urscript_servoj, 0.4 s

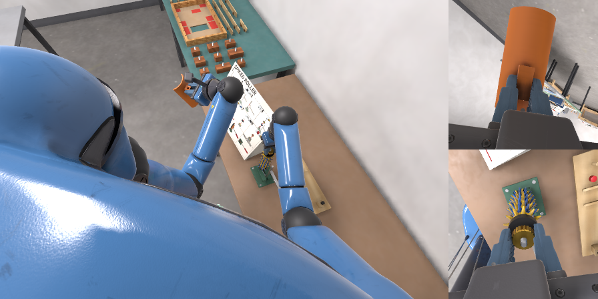R joints -33 25 80 0 -105 -11, 501 58 1014, 0 0 -100, 70 -72 0, 28. L joints 2 8 121 -57 -103 -106, 470 408 1200, 14 82 -56, -95 -5 -32, 17. Torso joints 842. Base. Camera 85 33 1747, 39 23 -89, 51 -86 0
servoj([-0.5782, 0.4339, 1.3935, -0.0046, -1.8293, -0.1941]) # right
rq_move(179) # right
servoj([0.0267, 0.1479, 2.1085, -0.9922, -1.8018, -1.8568]) # left
rq_move(208) # left
set_torso([0.842])
set_base([0.000, 0.000, 0.0000])

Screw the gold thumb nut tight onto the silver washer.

servoj([-0.5777, 0.4358, 1.3922, -0.0041, -1.8313, 0.0551]) # right
rq_move(188) # right
rq_move(229) # left
